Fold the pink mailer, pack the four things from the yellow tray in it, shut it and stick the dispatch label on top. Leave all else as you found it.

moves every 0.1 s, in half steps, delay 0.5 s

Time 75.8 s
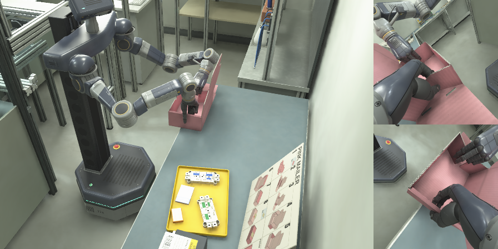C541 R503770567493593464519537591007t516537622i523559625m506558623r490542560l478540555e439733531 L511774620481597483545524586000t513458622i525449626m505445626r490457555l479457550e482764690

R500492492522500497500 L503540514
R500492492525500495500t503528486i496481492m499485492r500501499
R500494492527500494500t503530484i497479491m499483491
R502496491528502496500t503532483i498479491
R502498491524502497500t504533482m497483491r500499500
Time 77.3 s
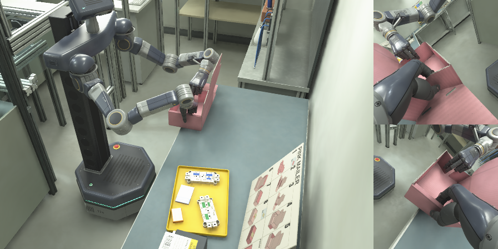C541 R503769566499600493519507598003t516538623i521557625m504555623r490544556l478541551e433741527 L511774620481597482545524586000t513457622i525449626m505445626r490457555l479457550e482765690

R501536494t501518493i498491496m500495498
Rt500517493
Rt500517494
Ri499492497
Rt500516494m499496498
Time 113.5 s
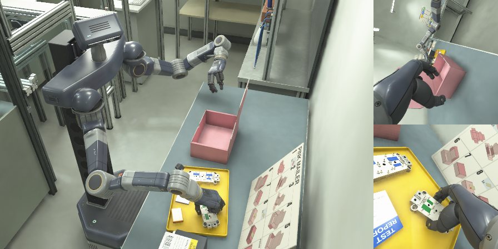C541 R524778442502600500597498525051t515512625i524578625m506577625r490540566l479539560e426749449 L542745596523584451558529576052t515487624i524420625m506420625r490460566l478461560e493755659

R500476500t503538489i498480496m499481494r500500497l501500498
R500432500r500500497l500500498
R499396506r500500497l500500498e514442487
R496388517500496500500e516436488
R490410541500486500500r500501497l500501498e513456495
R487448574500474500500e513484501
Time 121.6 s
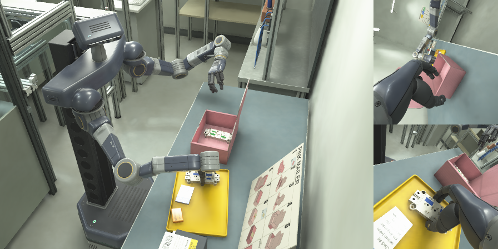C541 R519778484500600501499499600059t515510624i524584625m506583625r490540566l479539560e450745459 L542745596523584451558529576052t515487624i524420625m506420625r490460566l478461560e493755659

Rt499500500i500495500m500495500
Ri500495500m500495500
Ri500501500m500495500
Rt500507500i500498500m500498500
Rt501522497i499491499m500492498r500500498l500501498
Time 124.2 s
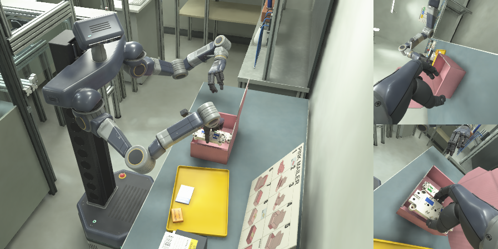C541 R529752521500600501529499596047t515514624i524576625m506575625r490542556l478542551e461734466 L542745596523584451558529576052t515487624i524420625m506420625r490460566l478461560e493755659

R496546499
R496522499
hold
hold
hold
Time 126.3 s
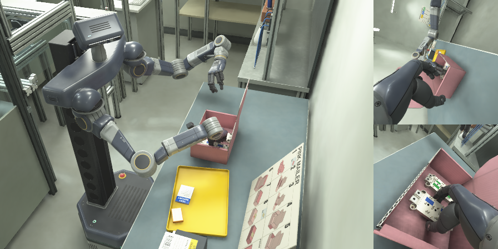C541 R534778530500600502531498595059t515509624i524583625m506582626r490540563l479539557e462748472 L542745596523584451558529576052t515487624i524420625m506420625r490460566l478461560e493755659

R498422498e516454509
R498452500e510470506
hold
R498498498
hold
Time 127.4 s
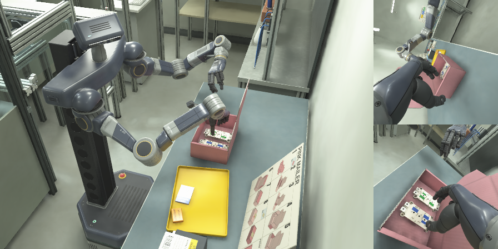C541 R534751530501600502531498595057t515511624i524583625m506583626r490540566l478539559e466732472 L542745596523584451558529576052t515487624i524420625m506420625r490460566l478461560e493755659

R498498498
hold
B500496500
B500484500
B501468500
B501455500
B501450499
B500452499
B500461500
B501475500
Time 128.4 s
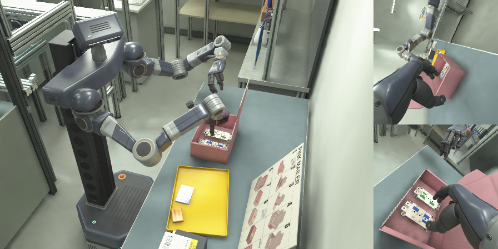C541 R533751527500600501531499595057t515511624i524583625m506583626r490540566l478539559e464732465 L541745593523584450557530576052t515487624i524420625m506420625r490460566l478461560e491755652

hold
hold
hold
hold
hold
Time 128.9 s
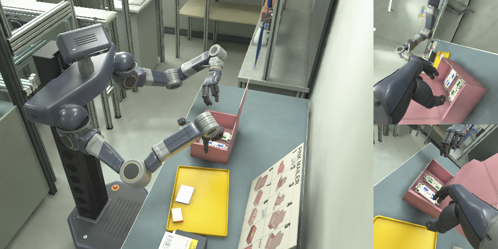C541 R525751501501600502531498595057t515511624i524583625m506583626r490540566l478539559e457732444 L533744567523584451558528577052t515487624i524420625m506420625r490460566l478461560e484755630

hold
hold
hold
R470494466500492500500t500499500i500501500m500502500
R441492427500482500500t500495500i500505500m500506500
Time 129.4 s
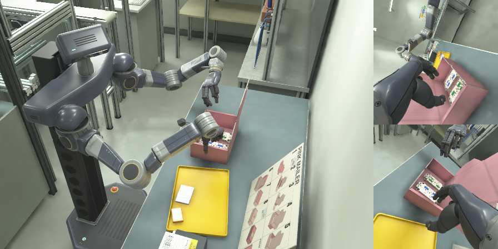C541 R525751502500600502531498595057t515511624i524583625m506583626r490540566l478539559e457732444 L534745568523584450558529576052t515487624i524420625m506420625r490460566l478461560e484755630

R437496405500480500500e455514450
R444502404500480500500t500496500i500504500e456510456
R452506402500480502500e462508465
R456508401500478502500e463504469
R456508401500478502500e460492468
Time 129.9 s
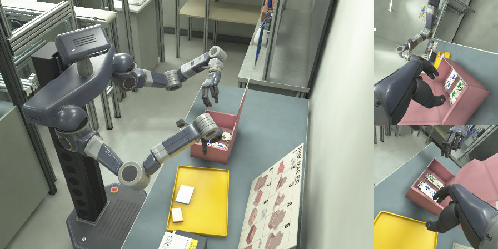C541 R521750497501600502527498596058t515510624i524583625m506584626r490540566l478539559e453734439 L534745567523584450558529576052t515487624i524420625m506420625r490460566l478461560e484755630

R456508401498480500500e455472463
R456508401498482500500e451454462
R456508401500482502500e456448469
R457514405500480502500e462450475
R463528412500482500500e474468483
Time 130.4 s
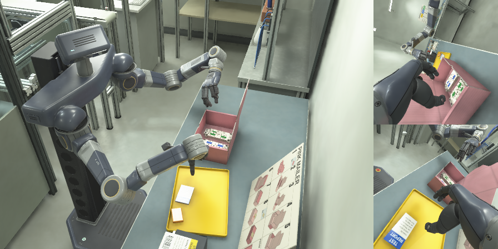C541 R509751473501600502510498599068t515506624i524588626m506588626r490540566l478539559e444736430 L534745567523584451558529576052t515487624i524420625m506420625r490460566l478461560e484755630

R479558441498488500500e487508495
R495580475e498532500
R501558496
hold
hold
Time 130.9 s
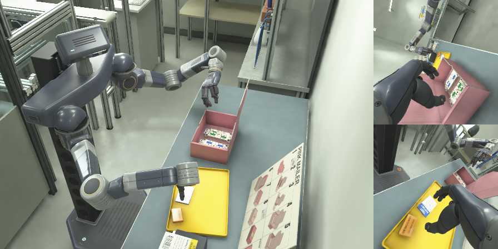C541 R497754446500600502491498600068t515506624i524588626m506588626r490540566l478539559e431725421 L534745567523584451558529576052t515487624i524420625m506420625r490460566l478461560e484755630

hold
hold
R498500500
hold
R498500502
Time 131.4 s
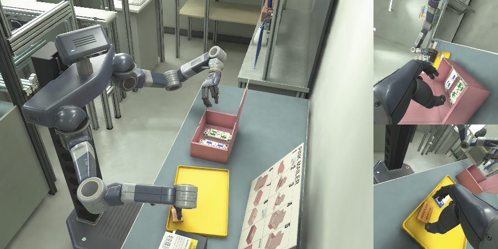C541 R495768438499600502486498599068t515506624i524588626m506588626r490540566l478539559e428728420 L534745567523584451558529576052t515487624i524420625m506420625r490460566l478461560e484755630

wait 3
R496524501502510500500
R492546502502520500500
R494540499500516500500
R496522499
R498518500
R498518500e498502500
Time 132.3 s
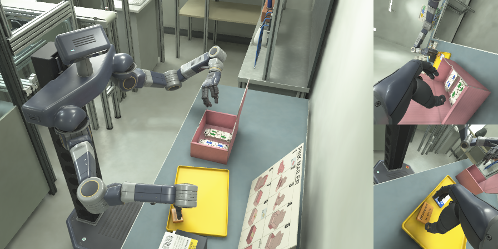C541 R495768438500600501486499599068t515506624i524588626m506588626r490540566l478539559e428728420 L534745567523584451558529576052t515487624i524420625m506420625r490460566l478461560e484755630

R498512500
hold
hold
hold
Rt500506500i500495500m500495500
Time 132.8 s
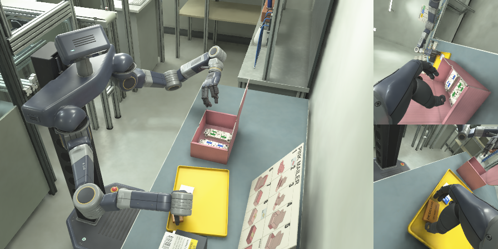C541 R494777438500600502496498600068t515506624i524588626m506588626r490540566l478539559e424735419 L534744567523584451558529576052t515487624i524420625m506420625r490460566l478461560e484755630

hold
Rm500495500
Rt500506500i500495500m500495500
Ri500495500m500495500
Ri500495500m500495500
Rt500502500i500499500m500499500
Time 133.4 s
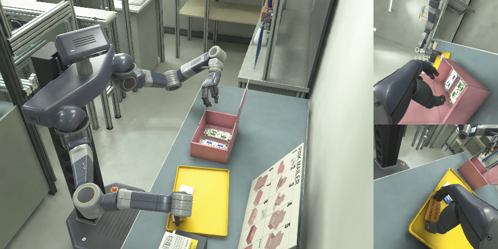C541 R494778438500600502496498600065t515506624i524586626m506587625r490540566l478539559e424734419 L534745567523584451558529576052t515487624i524420625m506420625r490460566l478461560e484755630

Rt501508500i499498500m500498500r500500499l501500499
Rt501514499i499495499m500495499r500500497l501500497
Rt501517499i499493499m500494499
R498480500m500493499r500500497l501500497
R498438502t501517499i500493500m500492499r500500497l501501497
R499404504i500492499
R500396508r500500497l500500498e513448503
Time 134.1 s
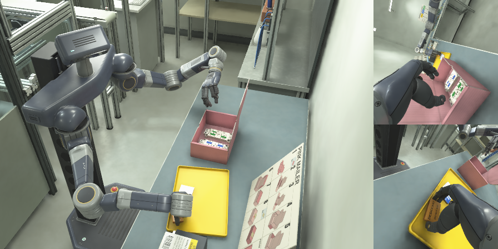C541 R494778438500600502496498600058t515509624i524580626m506582625r490540565l479539559e424734419 L534745567523584451558529576052t515487624i524420625m506420625r490460566l478461560e484755630

R507416531500504500500l500500498e517456504
R518448564500508500500r500501497e518476508
R527474586500510500500e525490511
R529488594500510500500l500501499e525498513
R529494596500510500500e530500516
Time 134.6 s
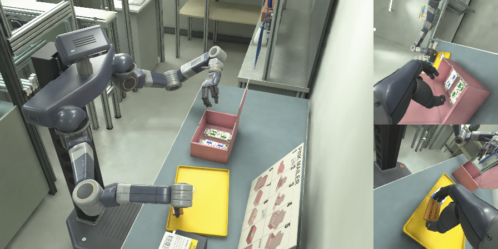C541 R494764438500600502496498600056t515510624i524580625m507582626r490540560l479540554e425729419 L534745567523584451558529576052t515487624i524420625m506420625r490460566l478461560e484755630

R527496596500510498500r499501499l500501499e532500518
R529494596502510498500e535500521
R529494596502510500500e538494525
R529496596500512500500r500501499l500501499
R529496596500512498500
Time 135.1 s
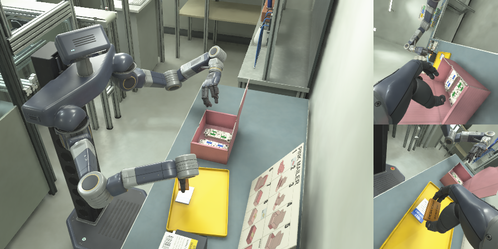C541 R501753458500600501504499600056t515510624i524580625m507581626r490541557l479540552e430722421 L534745567523584451558529576052t515487624i524420625m506420625r490460566l478461560e484755630

R530498594502510498500e545494537
R534496593502508498500e549486545
R538496592500508500500e550490551
R540496592500508500500e554488560
R542498589502508498500e550492563
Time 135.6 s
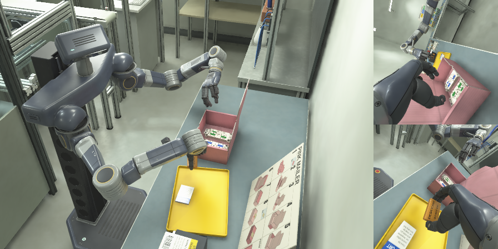C541 R510752485500600501514499599056t515510624i524580625m507581626r490542556l478541551e441721427 L534745567523584451558529576052t515487624i524420625m506420625r490460566l478461560e484754630

R544498589502508498500e550494571
R542498589500506498500e547490578
R540498590500506498500e542492581
R541498587502508498500e539494586
R541498587502508498500e532494591
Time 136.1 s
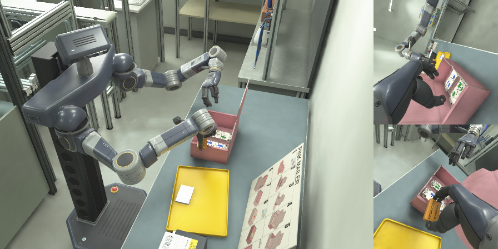C541 R522751513500600502522499597056t515510624i524580625m507581626r490543556l478542551e457717444 L534745567523584451558529576052t515487624i524420625m506420625r490460566l478461560e484755630

R540512581500506498500
R537536568500504498500
R531564547
R517586521
R505580505
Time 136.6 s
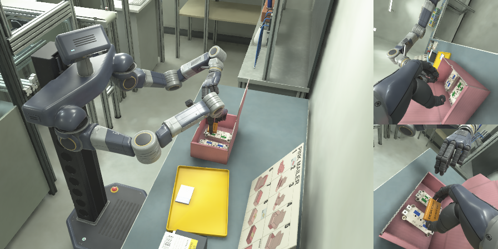C541 R535751538500600502529498596056t515510624i524580625m507581626r490543556l478542551e469715467 L534745567523584451558529576052t515487624i524420625m506420625r490460566l478461560e484755630

R500550498e500524500
R498522498
hold
R496500499
hold
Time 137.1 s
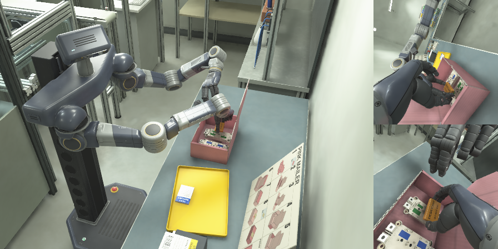C541 R542769550500600501531499595056t515510624i524580625m507581626r490543556l478542551e472724481 L534745567523584451558529576052t515487624i524420625m506420625r490460566l478461560e484755630

R497500497500502500500
hold
R496498499
hold
Rt500508499i500496500m500496499 L500496510e498490509
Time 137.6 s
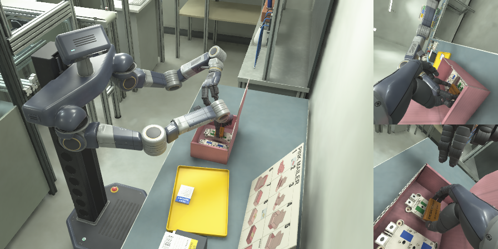C541 R542772550501600502531498595056t515510624i524580625m507581626r490543556l478542551e472725481 L534745567523584451558529576052t515487624i524420625m506420625r490460566l478461560e484755630

Rt500499500i500499500m500499500 L507494533e493476524
R498492498t500499500i500502500m500502500 L513492548e493464532
R496478499t500498500i500503500m500503500 L513490552e492462530
R496450499t500497500i500504500m500504500 L513490552e494466522
R495418495t500496500i500506500m500505500r500499502l500499501 L513490552e494462522
R486416474500504500500t500498500r500497503l501498505 L508492539e496468517
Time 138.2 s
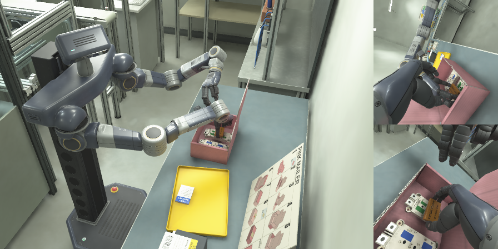C541 R542772550500600502532498595056t515510624i524580625m507582626r490543556l478542551e472725480 L534744568523584451558529576052t515487624i524420625m506420625r490460566l478461560e484754631

R471440441500510500500r500498506l500499504 L502496518e501484506
R461468412500516500500t500501500r500499504l501498504 Le502496500
R457484403502518500500r500500503l500499504
R453490404502516502500r500500502l501499504e457492397
R453490406500516502500r500500502e452490408
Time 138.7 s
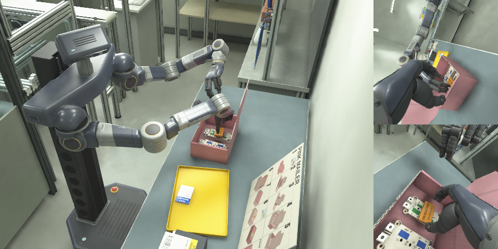C541 R542761549501600501531498595065t515506624i524585625m507586626r490542556l478542551e472719481 L539742583523584450558529576052t515487624i524420625m506420625r490460566l478461560e482744639

R455490405498518502500r500500502e447492417
R455490403500518500500r500500502l500500501e440496419
R455492407500520500500r500500502e435494426
R459496415500526502500e436490438
R466498430500532502500e440486451
